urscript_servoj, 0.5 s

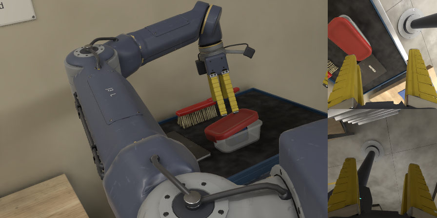R joints 107 33 -74 120 -113 132 -145, 429 -124 1255, 0 0 -100, 16 -99 0, 110. L joints 100 26 -92 77 -109 111 -72, 666 125 1139, -9 -13 -99, -100 -3 9, 110. Camera -229 235 1541, 92 6 -39, 0 -99 -14
servoj([1.8626, 0.5777, -1.2862, 2.0862, -1.9652, 2.2964, -2.5366]) # right
rq_move(0) # right
servoj([1.7480, 0.4528, -1.6139, 1.3448, -1.9040, 1.9403, -1.2605]) # left
rq_move(0) # left

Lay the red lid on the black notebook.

servoj([1.8618, 0.5780, -1.2850, 2.0866, -1.9646, 2.2958, -2.5359]) # right
servoj([1.6671, 0.2091, -1.6279, 0.7796, -1.9163, 1.8973, -1.1395]) # left
